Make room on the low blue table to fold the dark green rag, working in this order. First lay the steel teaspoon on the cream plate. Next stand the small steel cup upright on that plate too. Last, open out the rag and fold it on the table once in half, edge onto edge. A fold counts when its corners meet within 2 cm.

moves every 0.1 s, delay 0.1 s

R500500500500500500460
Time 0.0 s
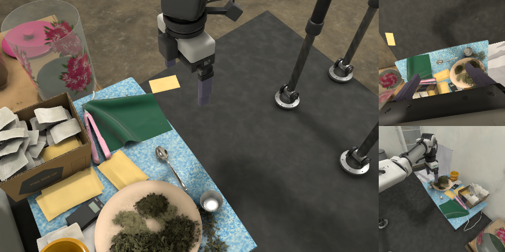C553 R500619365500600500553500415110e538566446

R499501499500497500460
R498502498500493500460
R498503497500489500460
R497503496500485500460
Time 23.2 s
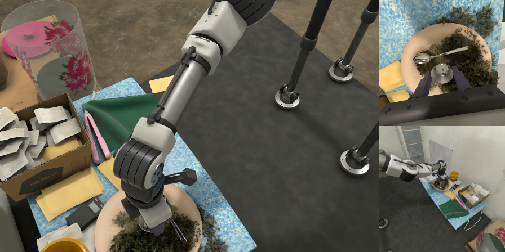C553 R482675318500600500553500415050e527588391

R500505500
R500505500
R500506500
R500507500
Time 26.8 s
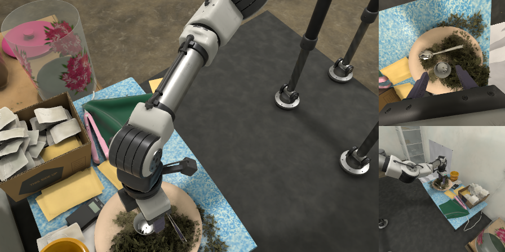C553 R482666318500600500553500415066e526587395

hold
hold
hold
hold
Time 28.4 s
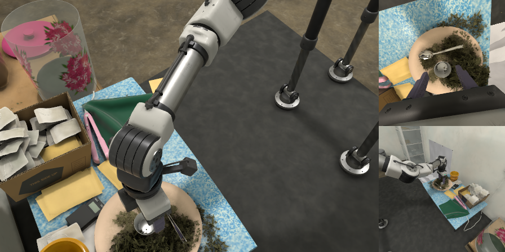C553 R482666318500600500553500415066e526587395

hold
hold
hold
hold
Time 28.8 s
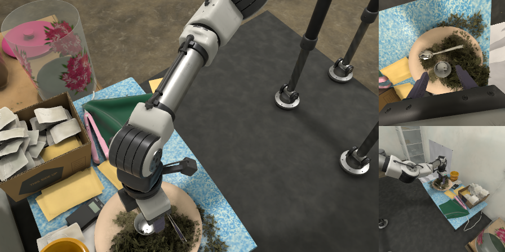C553 R482666318500600500553500415066e526587395

hold
hold
hold
hold
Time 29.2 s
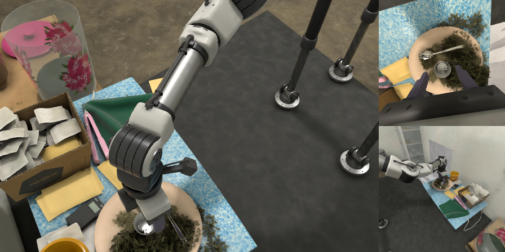C553 R482666318500600500553500415066e526587395

hold
hold
hold
hold
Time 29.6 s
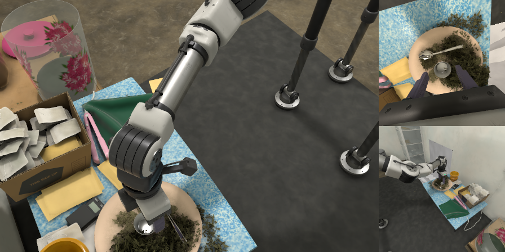C553 R482666318500600500553500415066e526587395

hold
hold
hold
hold
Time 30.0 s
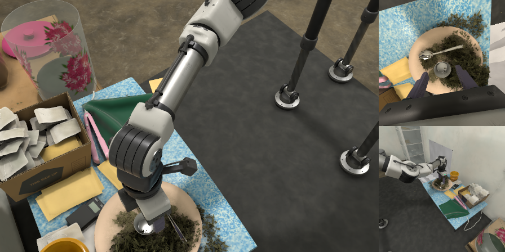C553 R482666318500600500553500415066e526587395

hold
hold
hold
hold
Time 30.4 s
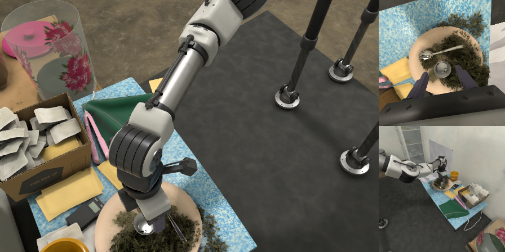C553 R482666318500600500553500415066e526587395

hold
hold
R500500502500500500490
R498501512
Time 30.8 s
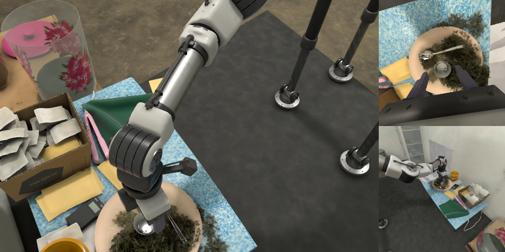C553 R482666318500600500553500415066e525588395

R495501526
R492502540e500509536
R491502549501500500500e501509543
R490502554e505510544
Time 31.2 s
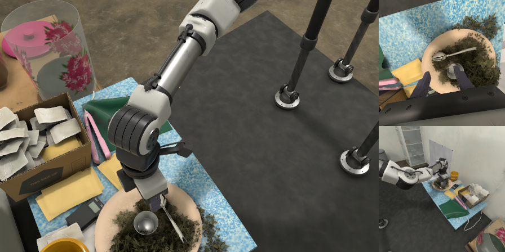C553 R479666333499600500553500415056e526591409

R490502555e508510543
R490502555e510508541
R490503555e511507538
R490503555e512505536
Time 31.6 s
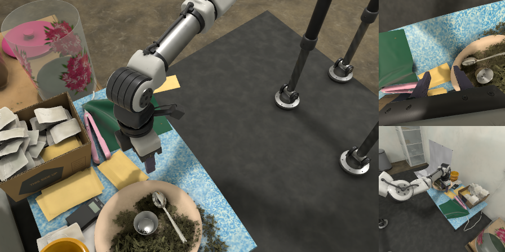C553 R475667356499600500553500415056e530595426

R490502554e512504534
R490502554e512502532
R490502555e512501531
R491502555e512499529
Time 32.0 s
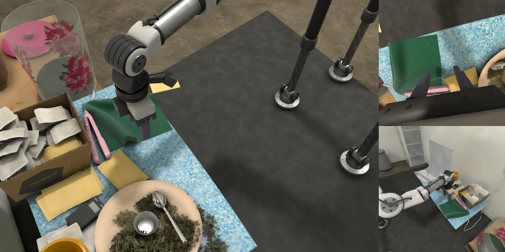C553 R471668379500600500553500415056e536596441

R490502554e511498526
R491504550e510498522
R492507544e507498518
R494516530501500500500e505501508
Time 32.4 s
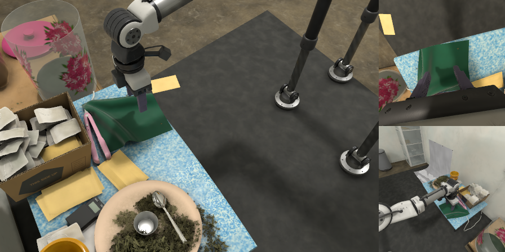C553 R467670399500600500553500415056e540596450

R497525517e502503498
R499528506
R499524503
R500514501
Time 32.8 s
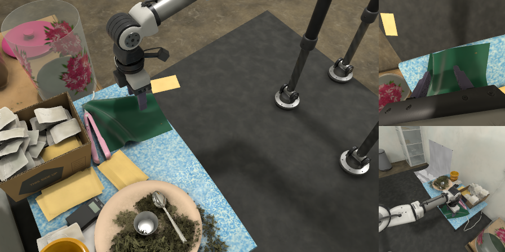C553 R466680404500600500553500415056e541597449

hold
hold
hold
hold
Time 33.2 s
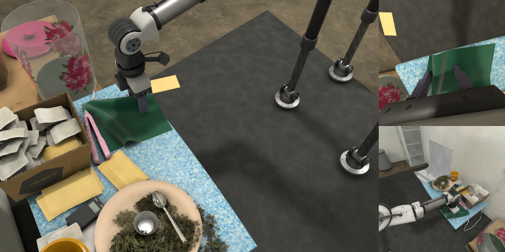C553 R466681404500600500553501415056e541597448

hold
hold
hold
hold
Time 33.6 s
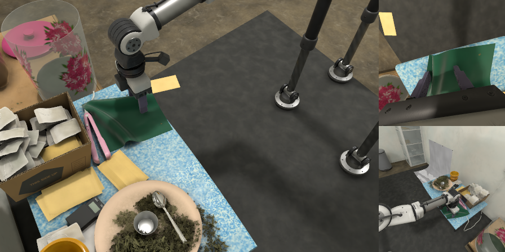C553 R466681404500600500553501415056e541597448

R500501500
hold
R500502499
hold
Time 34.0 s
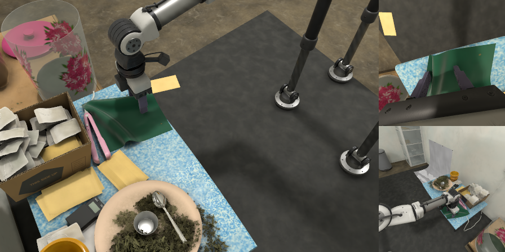C553 R466682404500600500553501415056e541597448

R500502500
R500501501500501500508
R499502503500500500500
R498502506500499500516
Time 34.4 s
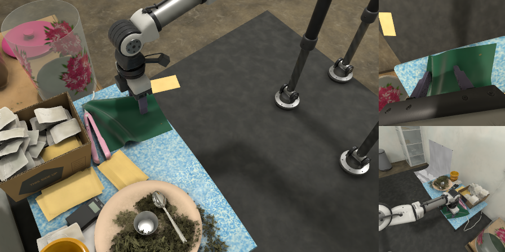C553 R466682404500600500553501415056e541598448

R498501509
R498501510500499500524
R498501510500498500500
R498502510500498500508
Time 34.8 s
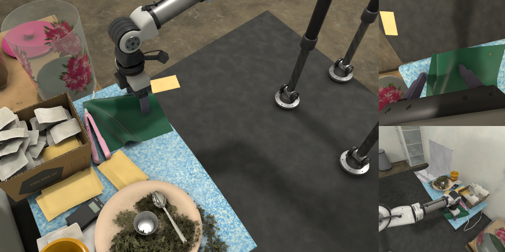C553 R465683408500600500554500416080e541597449

R498502511
R498501511501499500507
R498501511501498500500
R498501510
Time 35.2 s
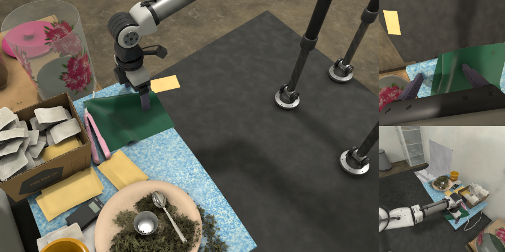C553 R464683412500600500556500417095e542597450

R499502508
hold
hold
hold
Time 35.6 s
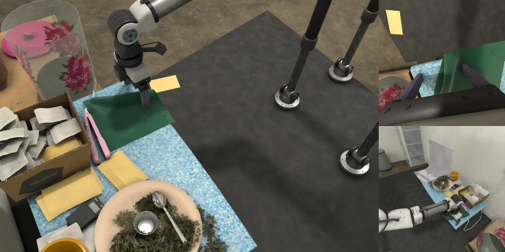C553 R464683414500600500557500418095e542596451

hold
hold
hold
hold
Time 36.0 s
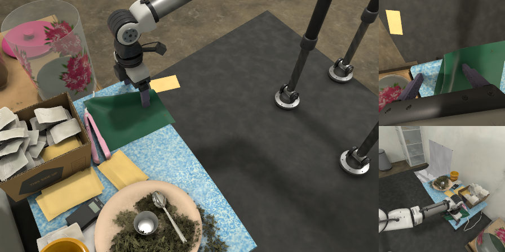C553 R464683414500600500557500418095e542596451

hold
R500497500500500500500
R500494499500500500485
R500494496
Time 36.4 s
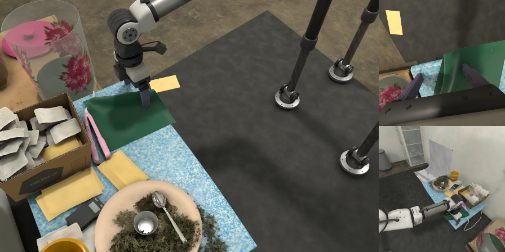C553 R464682414500600500557499418095e542596451

R501496492500501500468
R502498489499502499500
R502500488499503499478
R502503489
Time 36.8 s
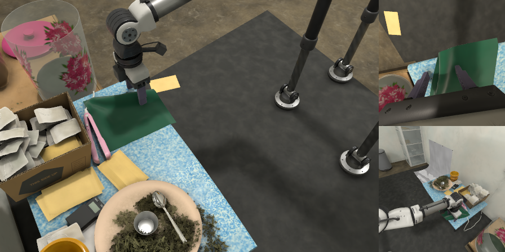C553 R465681410501600499554498416052e541597450

R501504491499502500500
R501503495
hold
hold
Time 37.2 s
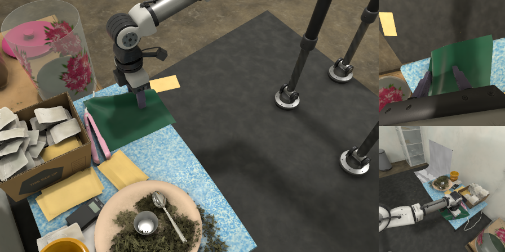C553 R465682408501600498553498415052e541597449

hold
hold
hold
hold
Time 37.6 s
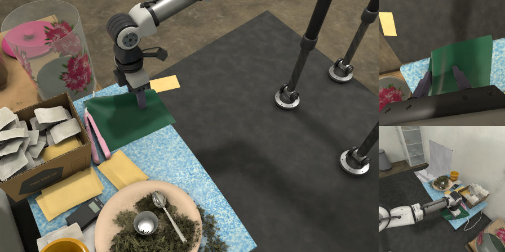C553 R465682408501600498553498415052e541597449

hold
R500501500
R500502500
R500502500
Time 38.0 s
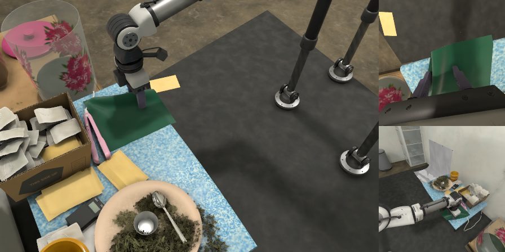C553 R465682408501600498553498415052e541598449

R500502500
R500502500
R500502500500500499509
R499503501500501499500
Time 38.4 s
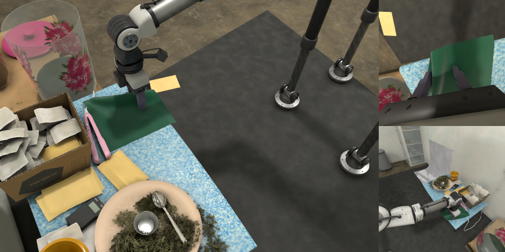C553 R465683408501600498553498415052e541598448

R498503503500501500518
R498502505500501500500
R498502506500501500522
R498502505
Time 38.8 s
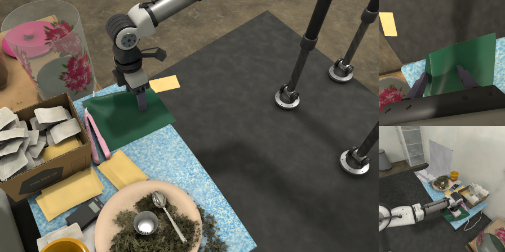C553 R464683409501600498552498414079e541597448

R498502505499501499509
R498502505499501499500
R499502505499501500509
R499502506500501500500
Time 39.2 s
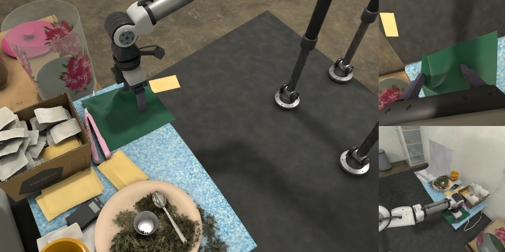C553 R463683411501600498551498414097e541597449

R498502505500502499500
R499502504
R500502502
hold
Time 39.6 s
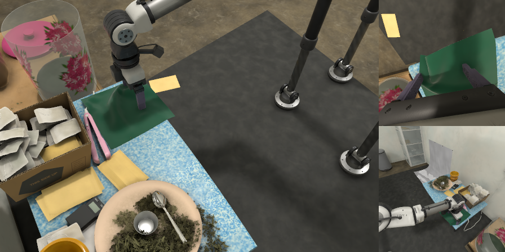C553 R462683413501600498549498413097e540597449

hold
hold
hold
hold
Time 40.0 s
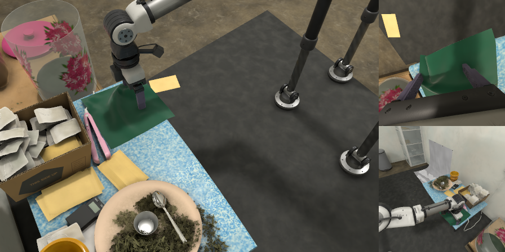C553 R462683413501600498549498413097e540597449

hold
R502502501499497500500
R504502502499493499500
R505502503498489499500
